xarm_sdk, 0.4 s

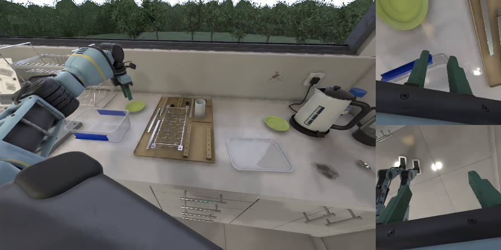R 353 -378 1109, 0 0 -100, 20 -98 0, 90. L 560 594 1005, 0 -1 -100, -28 -96 1, 30. Base. Head 27 43. Camera 170 41 1354, 65 32 -68, 45 -89 0
right.set_servo_cartesian([352.6, -377.9, 1109.0, 180.0, 0.1, 11.7])
right.set_gripper_position(692)
left.set_servo_cartesian([560.2, 593.9, 1004.9, 179.7, -0.1, -16.1])
left.set_gripper_position(229)
base.move(0.0, 0.0, 0.0)
head.move(26.6, 43.1)

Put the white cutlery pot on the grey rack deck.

right.set_servo_cartesian([353.6, -381.5, 1107.4, 180.2, 0.1, 11.7])
left.set_servo_cartesian([561.6, 590.2, 1006.2, 179.9, 0.1, -16.2])
base.move(24.4, -50.5, -11.6)
